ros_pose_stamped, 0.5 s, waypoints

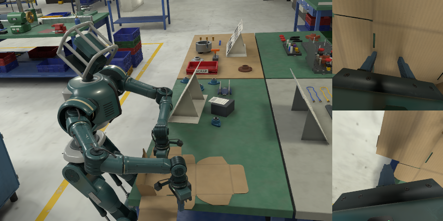R 528 -397 43, 0 0 -100, -61 79 0, 0. L 395 -111 15, 1 0 -100, 4 -100 0, 59. Base. Camera 748 -1329 986, -23 86 -46, 97 21 -8
right_pose: {position: {x: 0.5282, y: -0.3966, z: 0.0431}, orientation: {x: 0.322, y: -0.947, z: 0.000, w: 0.001}}
right_gripper: {position: 0.0000}
left_pose: {position: {x: 0.3954, y: -0.1114, z: 0.0149}, orientation: {x: 1.000, y: 0.020, z: 0.003, w: 0.000}}
left_gripper: {position: 0.0594}
base: {forward: 0.0000, left: 0.0000, turn_left: 0.000}

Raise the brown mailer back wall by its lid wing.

right_pose: {position: {x: 0.5281, y: -0.3967, z: 0.0301}, orientation: {x: 0.413, y: -0.911, z: 0.000, w: 0.001}}
right_gripper: {position: 0.0007}
left_pose: {position: {x: 0.3798, y: -0.1106, z: 0.0250}, orientation: {x: 0.999, y: 0.020, z: 0.049, w: -0.008}}
left_gripper: {position: 0.0596}
base: {forward: 0.0000, left: 0.0001, turn_left: 0.000}
